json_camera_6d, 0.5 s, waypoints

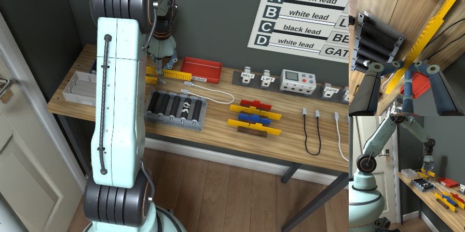R -42 -165 1017, -2 62 79, 21 -77 61, 6, tips 0 -15 144, 5 8 142, -5 7 142. Base. Camera 1612, 3 -61 -80
{"arm": {"position": [-0.042, -0.165, 1.017], "rotation": [-0.977, -0.177, 0.120, 0.214, -0.766, 0.606], "gripper": 0.006, "thumb": [0.000, -0.015, 0.144], "index": [0.005, 0.008, 0.142], "middle": [-0.005, 0.007, 0.142]}, "base": [0.000, 0.000, 0.000]}

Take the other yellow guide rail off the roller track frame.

{"arm": {"position": [-0.133, -0.225, 1.072], "rotation": [-0.977, -0.184, 0.109, 0.213, -0.768, 0.605], "gripper": 0.026, "thumb": [0.000, 0.013, 0.125], "index": [-0.021, -0.012, 0.115], "middle": [0.022, -0.012, 0.115]}, "base": [0.000, 0.000, 0.000]}
